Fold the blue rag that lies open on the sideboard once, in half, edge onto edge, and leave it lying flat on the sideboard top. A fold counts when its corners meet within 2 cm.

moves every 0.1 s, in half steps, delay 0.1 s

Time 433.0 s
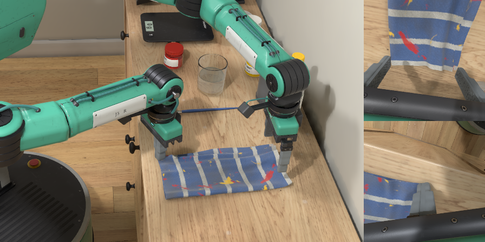C541 R499747503500600499446501584000e422683450 L566735499503600502486499599110e517676579

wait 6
R496498501
R496494501
R498488499
R498482499
R497476501
R496472501500504500522
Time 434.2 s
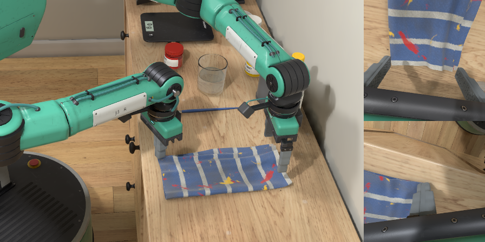C541 R498745503500600500446500584000e422682450 L566735499503600502486499599110e517676579

R498466499500512500500
R498462499500518500540
R497462501500520500529
R498464499500522500537
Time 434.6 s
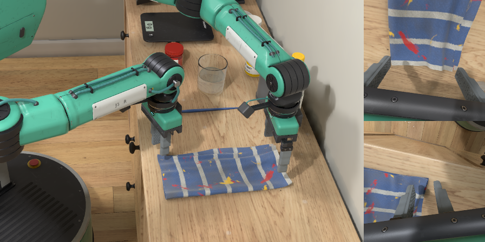C541 R498738503500600499452500588040e422679450 L566735499503600502486499599110e517676579

R498468499500520500500
R498472499500516500528
R498478499500512500500
R498482499500508500500
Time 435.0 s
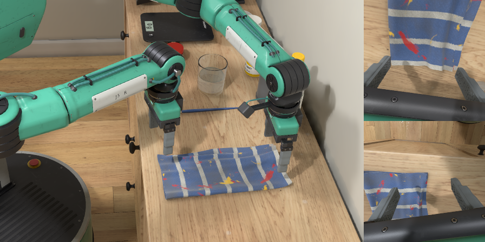C541 R499732503500600499465500594098e423677450 L566735499503600502486499599110e517676579

R498490499500504500500
hold
hold
R496496499501500498511 L496494501
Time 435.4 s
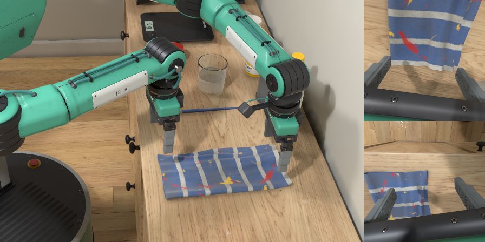C541 R499730503500600499469500595099e423676450 L566735499503600502486499599110e517676579

R496492499501502498500 L496490501
R494486494e499490497 L493484502500502500500
R490482491500502500500 L490478505
R490476484500504500500 L486472510500502500500
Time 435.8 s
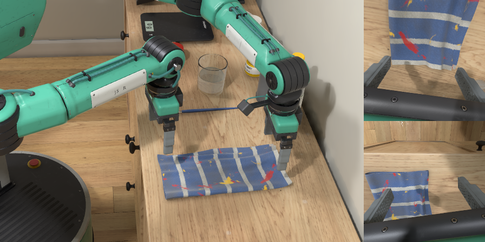C541 R498728502500600500470500595110e422675449 L565733499503600502487499599110e517675579

R488474479500506500500 L484468512500504500500
R485470474500508500500 L481462513500506500500
R480468471500510500500 L479458514500506500500
R478464464500512500500 L474454517500508500500
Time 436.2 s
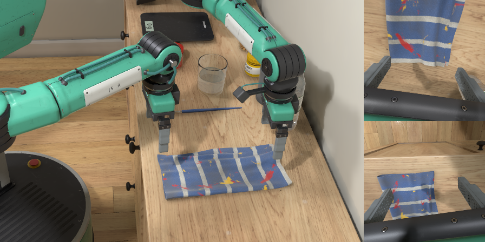C541 R496723498500600500475500597110e420672446 L562727502503600501490499599110e519672584

R475462459500512500500 L471452520499508502500
R473462454500514500500 L468452521499508502500
R470462449500516500500e468478469 L465450525502510501500
R469460446500518500500 L462452528502512501500
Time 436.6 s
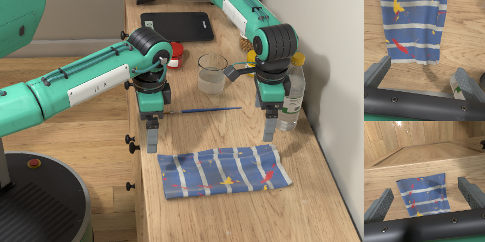C541 R491715489500600500484500599110e414669439 L557717506503600501496499600110e521669592

R466460443500518500500 L459454531499512502500
R463466438500518500500 L459456535499512502500
R464466434500520500500 L462452534499512502500
R462466435500520500500 L458454533501512503500
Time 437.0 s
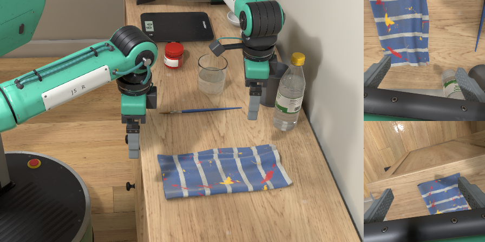C541 R484707476500600500498500600110e404665432 L549707513503600500505500600110e522665601

R462468435499520502500 L455458536501512503500
R464470436499522502500e455484475 L455462536499514502500
R466472437500522500500 L457466537499514502500e500488534
R464474436500520500500 L455470536501512503500
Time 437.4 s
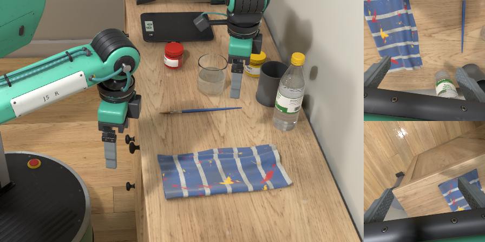C541 R476701462500600500514500599110e394662425 L539699520502600500515500599110e522663609

R465474439500518500500 L454470532502512501500
R466484443500518500500 L459482531502512501500
R469484446500518500500 L464482528499510502500
R473488452500516500500 L468484528499510502500
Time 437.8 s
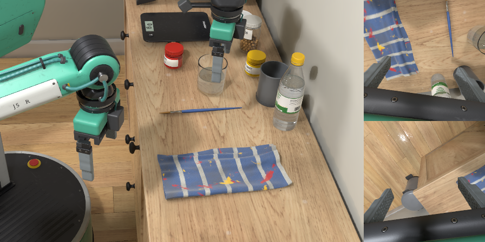C541 R469696449500600500528500596110e384659420 L531694527501600500524499597110e522661617

R476490457500514500500 L469486524499510502500
R480492464500512500500 L475492519
R484494472500508500500 L478494516502506501500
R488496479499506502500 L484496512
